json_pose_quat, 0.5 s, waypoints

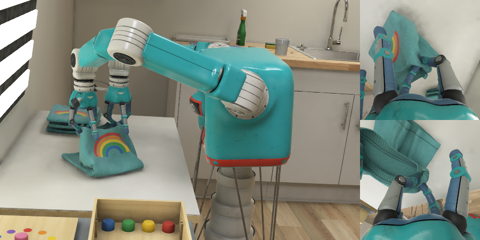R 397 -15 857, 0 -1 -100, -91 -42 0, 0, tips 0 -8 120, 75 0 122, 0 5 119, -83 0 119. L 492 67 856, 0 1 -100, 80 60 0, 1, tips 0 8 120, 81 0 120, 0 -7 119, -75 0 122. Base. Camera 296 1572 1343, -6 -96 -28, -100 4 8
{"right": {"position": [0.397, -0.015, 0.857], "rotation": [0.003, 0.842, -0.539, 0.003], "gripper": 0.000, "thumb": [0.000, -0.008, 0.120], "index": [0.075, 0.000, 0.122], "middle": [0.000, 0.005, 0.119], "ring": [-0.083, 0.000, 0.119]}, "left": {"position": [0.492, 0.067, 0.856], "rotation": [0.001, -0.446, -0.895, -0.003], "gripper": 0.001, "thumb": [0.000, 0.008, 0.120], "index": [0.081, 0.000, 0.120], "middle": [0.000, -0.007, 0.119], "ring": [-0.075, 0.000, 0.122]}, "base": [0.000, 0.000, 0.000]}

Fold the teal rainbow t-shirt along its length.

{"right": {"position": [0.418, -0.043, 0.824], "rotation": [0.004, 0.842, -0.539, 0.004], "thumb": [0.000, 0.015, 0.102], "middle": [0.000, -0.024, 0.092]}, "left": {"position": [0.514, 0.041, 0.822], "rotation": [-0.001, -0.446, -0.895, -0.003], "gripper": 0.000, "thumb": [0.000, -0.014, 0.103], "index": [0.086, 0.000, 0.117], "middle": [0.000, 0.022, 0.093]}}
